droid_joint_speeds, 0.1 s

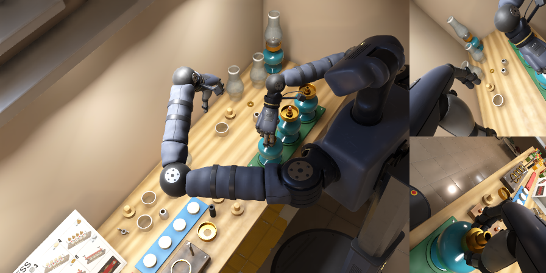R joints 55 34 -76 102 91 -68 -58, 392 -33 154, 1 0 -100, -45 89 -1, 36, tips 16 22 124, 24 72 125, 6 73 125, -10 41 57, -22 41 52. L joints 84 43 -70 96 101 -72 -22, 536 112 393, 0 0 -100, -29 96 0, 80, tips 15 1 124, 24 -93 125, 7 -94 125, -10 -41 66, -21 -39 60. Torso joints 858. Base. Camera -246 708 1479, 50 -34 -79, -68 -73 -11

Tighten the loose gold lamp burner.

[-0.33, 0.37, 0.09, 0.66, -1.28, 0.70, 2.23, 0.78, 0.000, 0.000, 0.000, 0.000, 0.000, 0.000, 0.000, 0.000, 0.000, 0.000, 0.000, 0.000, 0.000, 0.000, 0.000, 0.00, 0.00, 0.00, 0.00, 0.00, 0.00, -0.01, 0.18, 0.000, 0.000, 0.000, 0.000, 0.000, 0.000, 0.000, 0.000, 0.000, 0.000, 0.000, 0.000, 0.000, 0.000, 0.000, 0.000, 0.000, 0.000, 0.00]
